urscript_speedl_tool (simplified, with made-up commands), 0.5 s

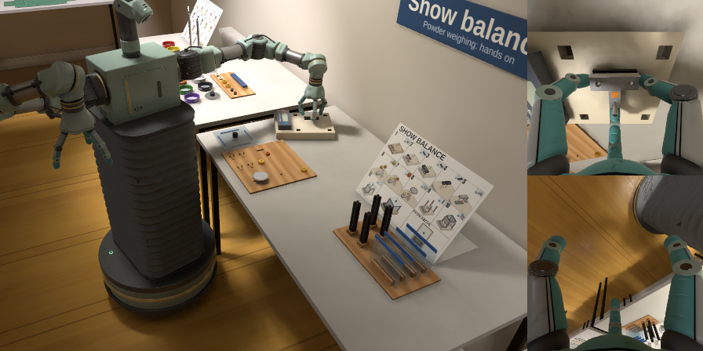R -504 724 1120, 0 100 0, 77 0 64, 142, tips 0 -82 147, 71 41 147, -71 41 147. L 244 966 1864, 0 100 -2, 85 1 53, 67, tips 0 45 146, 39 -24 146, -29 -17 145. Base. Camera 1029, 1 58 82, 100 -2 0

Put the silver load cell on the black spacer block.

right: speedl(in_tool([0.000, 0.000, 0.000, 0.00, 0.00, 0.00]), a=5)
right: rq_move(0)
right: set_thumb([0.000, 0.000, 0.000])
right: set_index([0.000, 0.000, 0.000])
right: set_middle([0.000, 0.000, 0.000])
left: speedl(in_tool([-0.001, -0.004, 0.001, 0.00, 0.00, 0.00]), a=5)
left: rq_move(162)
left: set_thumb([0.000, 0.000, 0.000])
left: set_index([0.000, 0.000, 0.000])
left: set_middle([0.000, 0.000, 0.000])
set_base([0.000, 0.000, 0.000])
